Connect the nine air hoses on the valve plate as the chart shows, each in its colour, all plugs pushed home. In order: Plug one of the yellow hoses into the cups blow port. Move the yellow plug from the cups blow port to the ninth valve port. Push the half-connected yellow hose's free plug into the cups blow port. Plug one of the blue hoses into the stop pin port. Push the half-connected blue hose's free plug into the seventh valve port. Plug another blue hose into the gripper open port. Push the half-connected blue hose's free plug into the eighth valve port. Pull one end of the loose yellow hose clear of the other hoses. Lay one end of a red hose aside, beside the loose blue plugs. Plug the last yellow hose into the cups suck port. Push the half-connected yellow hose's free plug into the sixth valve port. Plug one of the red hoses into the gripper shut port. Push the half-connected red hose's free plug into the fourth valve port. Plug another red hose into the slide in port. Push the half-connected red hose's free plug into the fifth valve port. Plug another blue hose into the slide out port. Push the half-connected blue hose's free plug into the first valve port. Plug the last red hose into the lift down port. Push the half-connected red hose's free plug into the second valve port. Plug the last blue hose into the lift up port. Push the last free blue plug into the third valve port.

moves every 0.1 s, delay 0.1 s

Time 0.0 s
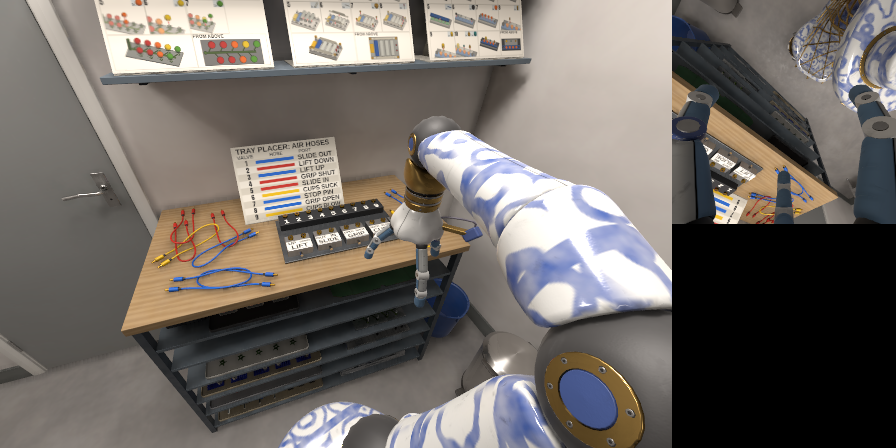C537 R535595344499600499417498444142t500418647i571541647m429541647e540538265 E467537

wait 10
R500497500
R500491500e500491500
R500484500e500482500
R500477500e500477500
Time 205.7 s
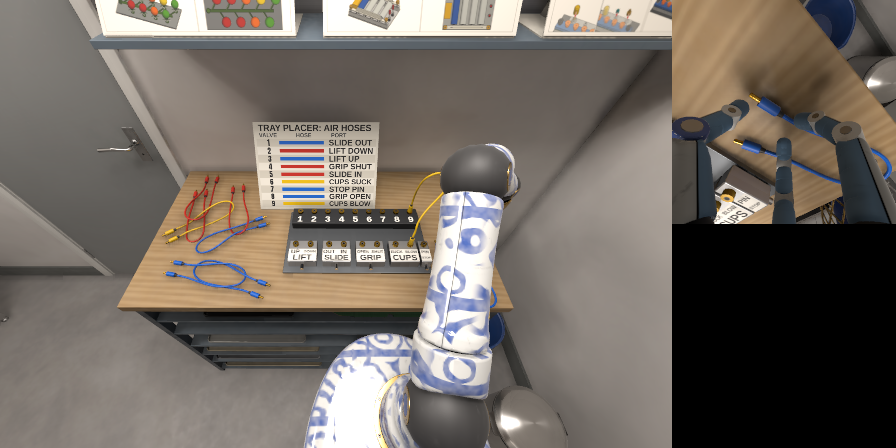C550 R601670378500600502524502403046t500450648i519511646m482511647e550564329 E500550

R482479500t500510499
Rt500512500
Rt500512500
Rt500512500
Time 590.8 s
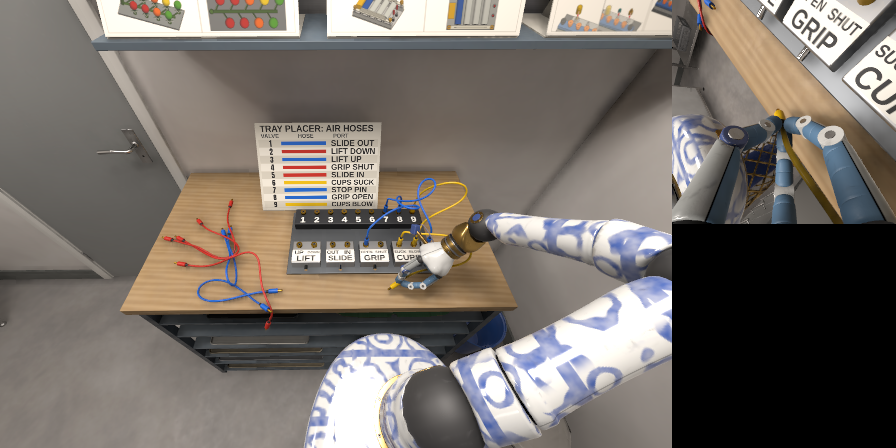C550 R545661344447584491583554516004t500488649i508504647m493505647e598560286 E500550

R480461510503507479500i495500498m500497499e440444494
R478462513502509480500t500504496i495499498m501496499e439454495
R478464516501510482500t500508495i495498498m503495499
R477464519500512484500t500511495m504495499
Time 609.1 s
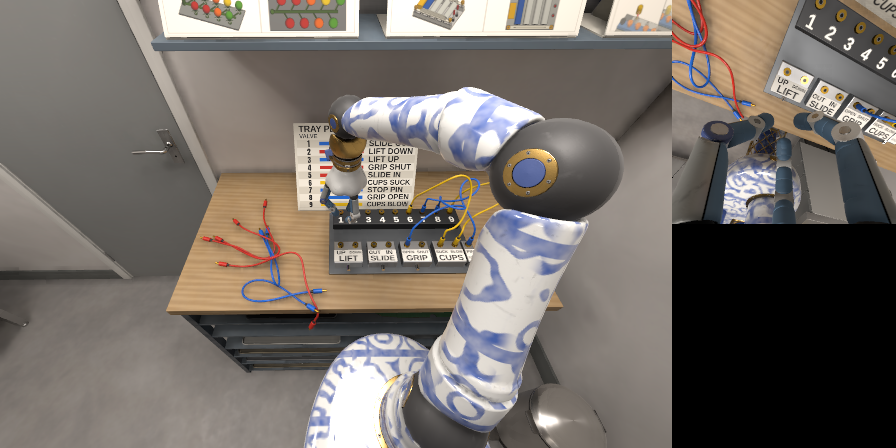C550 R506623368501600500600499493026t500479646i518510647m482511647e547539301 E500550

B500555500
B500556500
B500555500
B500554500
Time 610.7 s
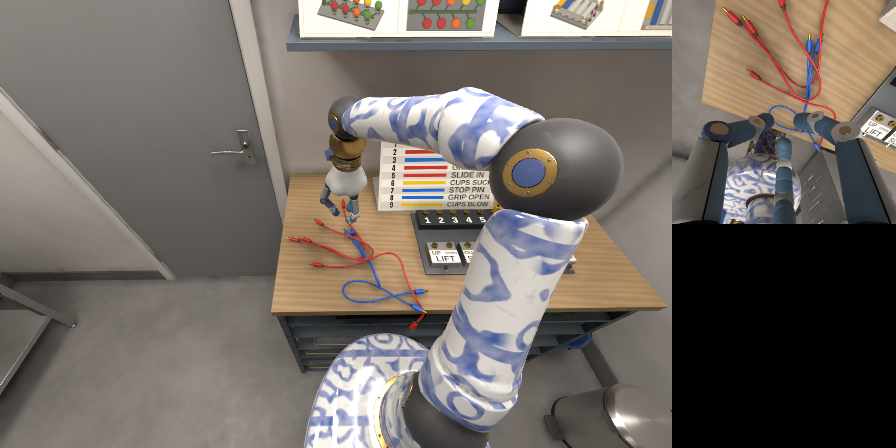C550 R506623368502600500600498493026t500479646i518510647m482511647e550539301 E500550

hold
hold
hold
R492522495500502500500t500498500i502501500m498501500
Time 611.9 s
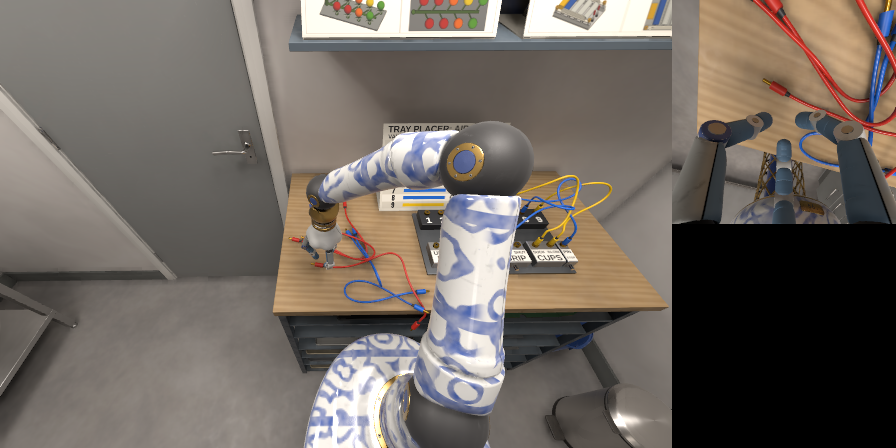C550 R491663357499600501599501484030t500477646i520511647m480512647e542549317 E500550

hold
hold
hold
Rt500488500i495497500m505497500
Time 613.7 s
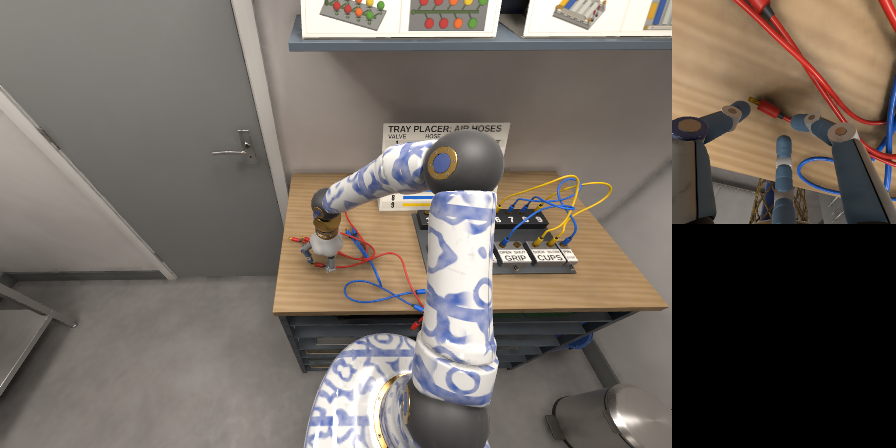C550 R494674362498600500599502484040t500451647i515509647m485509647e541556324 E500550

hold
hold
R500503500501500500500
R501509501
R500511501
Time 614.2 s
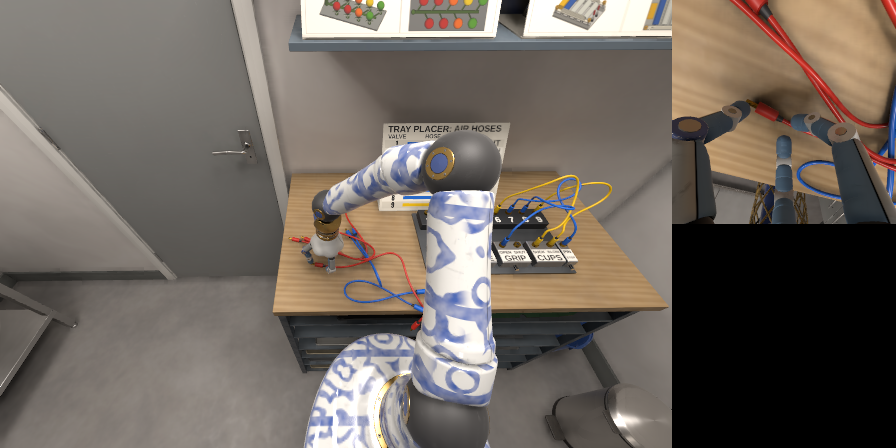C550 R494675362498600501599502484040t500451647i515509647m485509647e540556324 E500550

R500508501
R500504500
R501501500t500501500
Rt500502499
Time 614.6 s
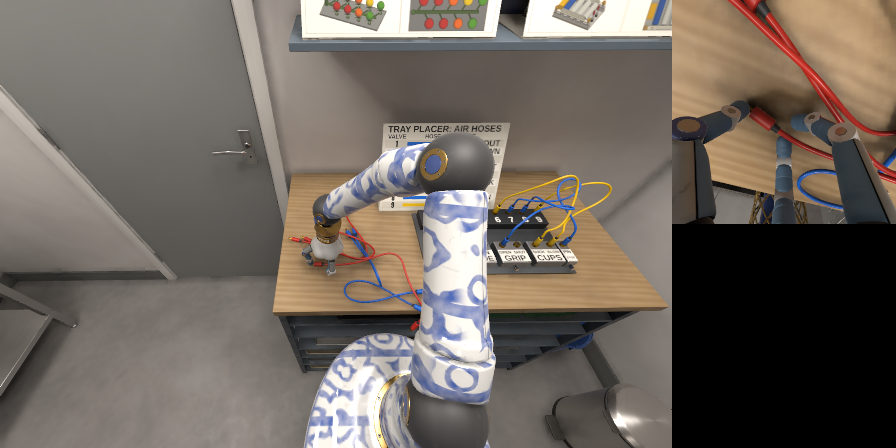C550 R494677363497600502599503484040t500451647i515509647m485509647e540557325 E500550

Rt500503499
hold
Rt500503501
Rt500502502
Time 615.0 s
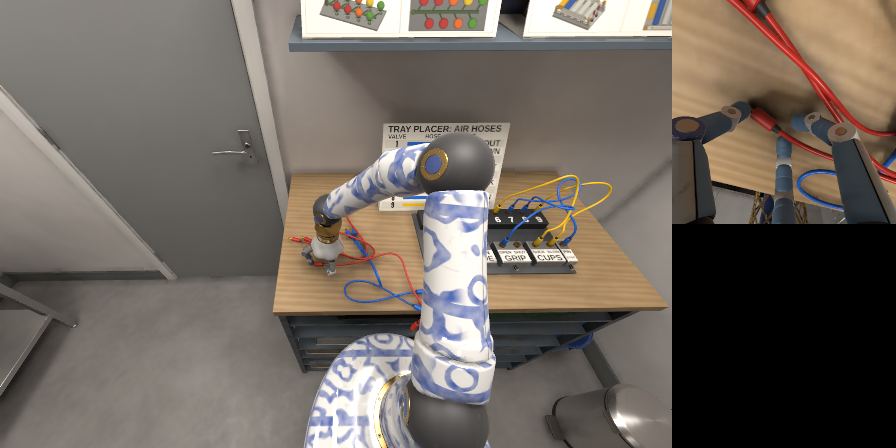C550 R494677363498600501599503484039t500452646i515509647m485509647e540557325 E500550

Rt500501502m501500500
Rt500499502
Rt500498500i497498500m503498500
Rt500497499
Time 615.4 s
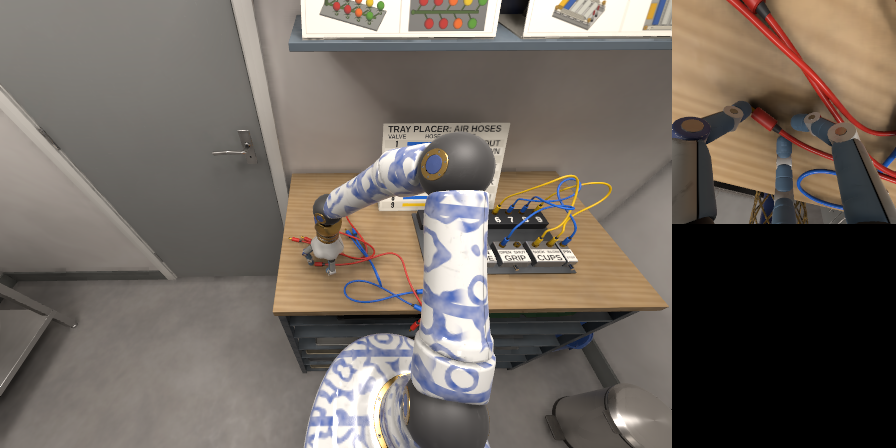C550 R494677363497600502599503484039t500452648i515508647m486509647e540557325 E500550

Ri497498500m503498500
Rt500497498i497498500m503498500
Rt500498499i497498500m503498500
Rt500499499i497498500m503498500
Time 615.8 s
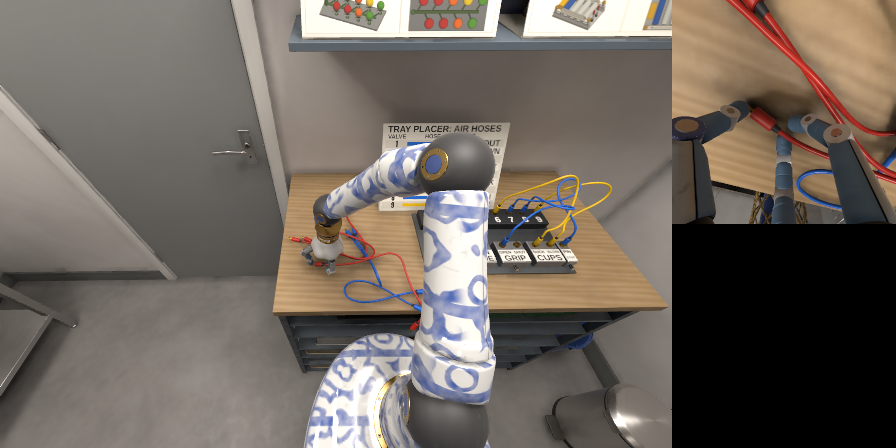C550 R494677363498600501599503484035t500449646i511506647m489506647e540557325 E500550

Rt500502501i497499500m503498500
Rt500504502i497499500m503498500
Rt500503502i496499500m503498500
Rt500504502i497498500m503498500
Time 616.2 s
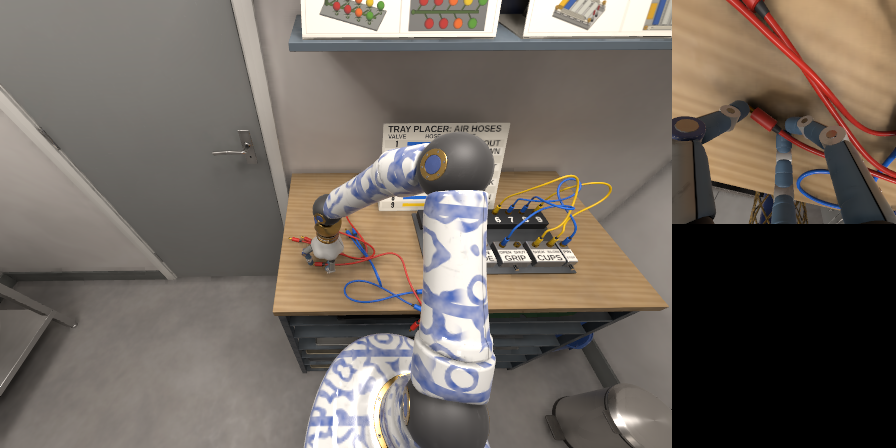C550 R494677363498600501599502484029t500451647i508505647m492504647e540557325 E500550

Rt500504501i498499499m502499499
Ri500499499m501500499
Rt500503499i500500499
Rt500501498
Rt500499498
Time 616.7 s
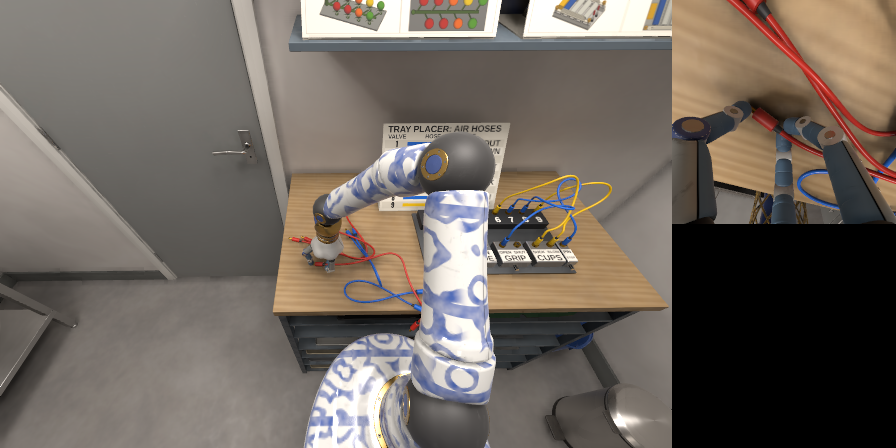C550 R494677363497600502599503484027t500452647i508504647m493504647e540557325 E500550

R500500500500500500500t500498498
R501498500501499506500
R503498499502497515500t500499500
R505498499503496522500t500500501
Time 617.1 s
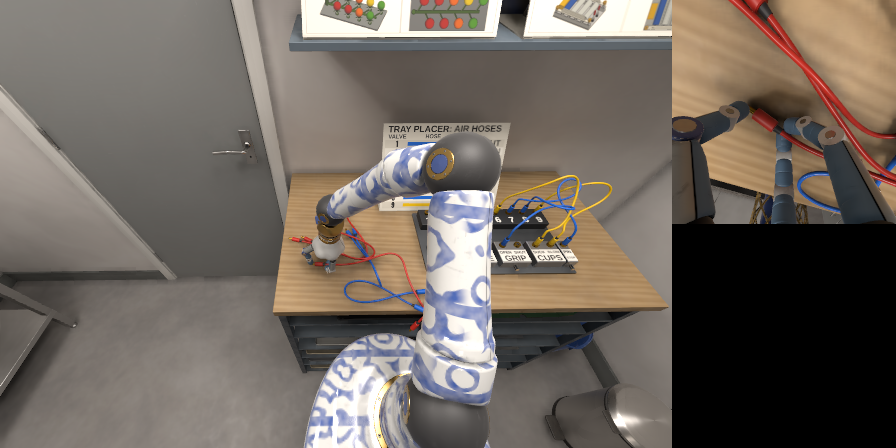C550 R494677362488599503598512486028t500450645i508504647m493504647e546557324 E500550

R505498500503497524500
R504499500503499525500t500501501
R504500500503499525500e572537496
R505500500504500525500e574549493
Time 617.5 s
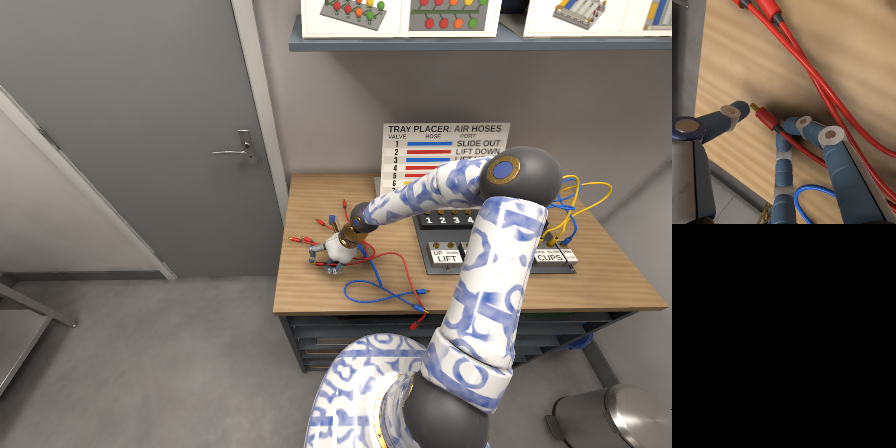C550 R495677362455589506589545490028t500451646i508504647m493504647e571565323 E500550

R504500499504500525500
R504501499503500526500
R503501499503500526500
R503500500503500518500
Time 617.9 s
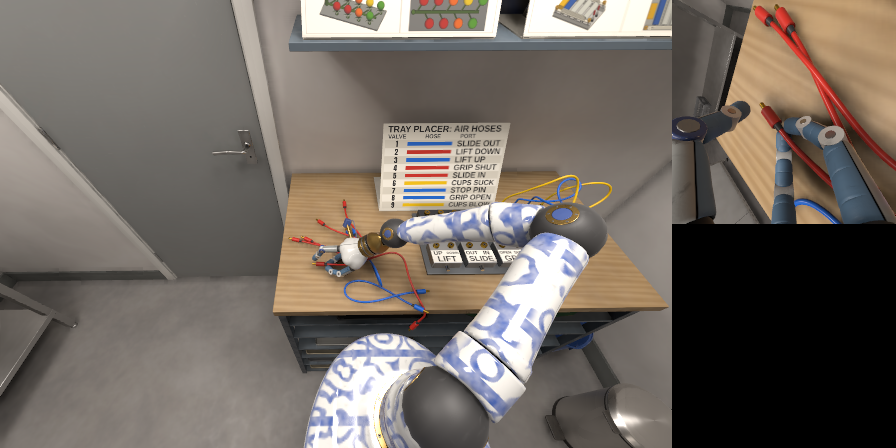C550 R495677362427568510567574493028t500451646i508504647m493504647e599593316 E500550

R501500500502500508500
hold
hold
hold
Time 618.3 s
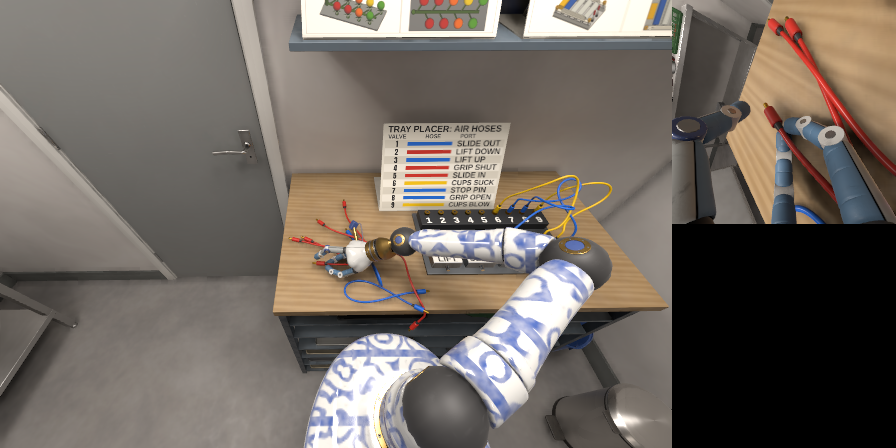C550 R496677362423562511562578494028t500451646i508504647m493504647e603600313 E500550

hold
Rt500504500
Rt500509501
Rt500507502
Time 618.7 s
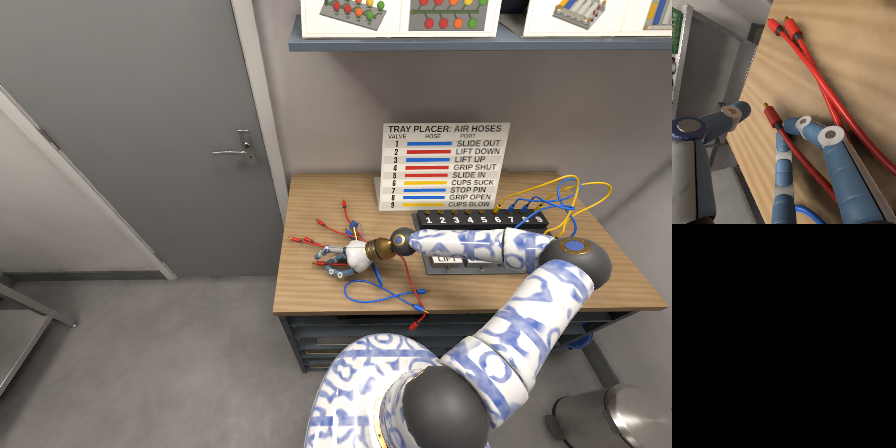C550 R496677362423562511562578494025t500455647i508504647m493504647e603600313 E500550

Rt500507502
Rt500508501
Rt500510500
Rt500511499
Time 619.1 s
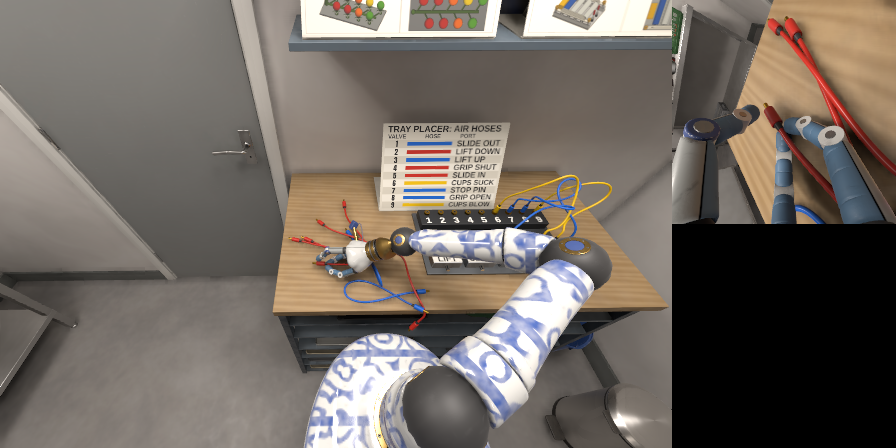C550 R496677362423562511562578494019t500465648i508504647m493504647e603600314 E500550

Rt500511499
Rt500510499
Rt500509499
Rt500506499
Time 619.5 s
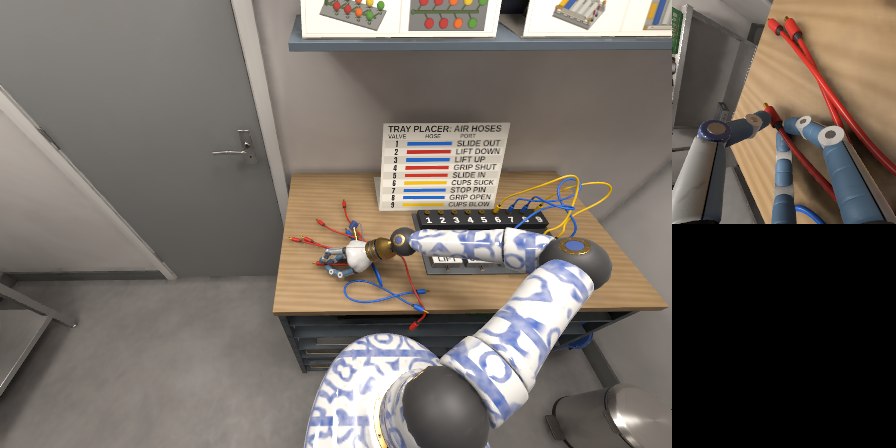C550 R496677362423562511562578494010t500477647i508504647m493504647e603600314 E500550

hold
Rt500506501i499499500
Ri498499500
Rt500504501i497499500
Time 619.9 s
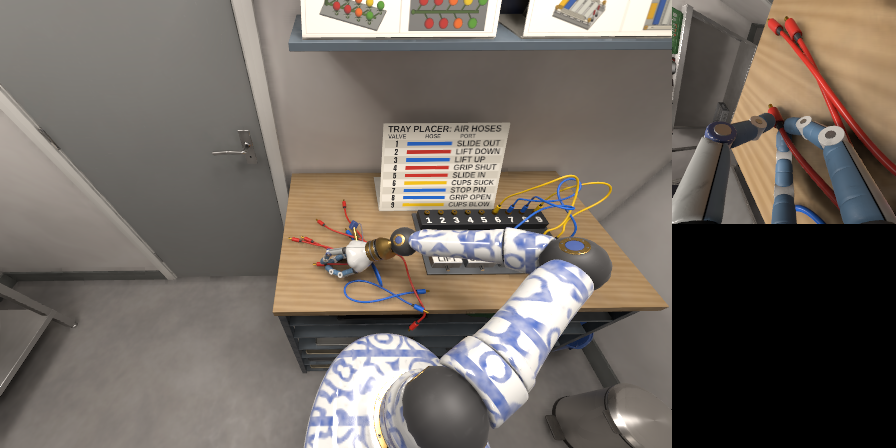C550 R496677362423562511562578494008t500482648i508505647m493505647e603600314 E500550

Ri496498499m501498500
Ri496497498m501497499
Ri497496497m503497498
Ri498496497m504496497
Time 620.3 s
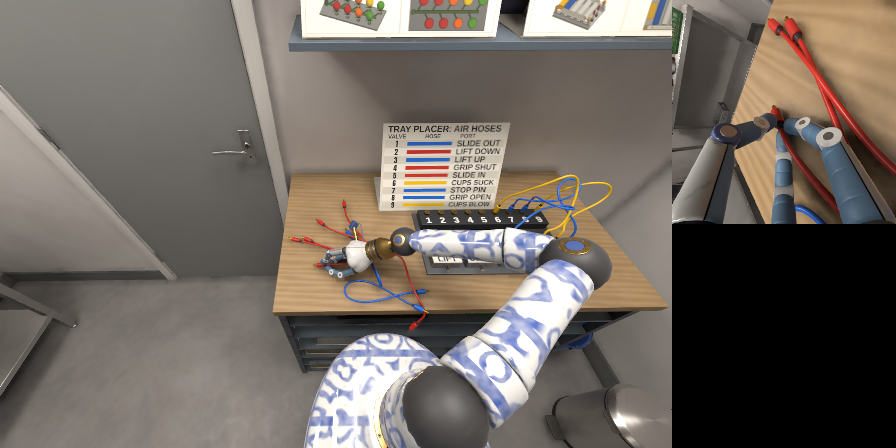C550 R496677362423562511562578494007t500482649i506504647m492504647e603600314 E500550

hold
hold
hold
Rt500512496i500501500m501501500
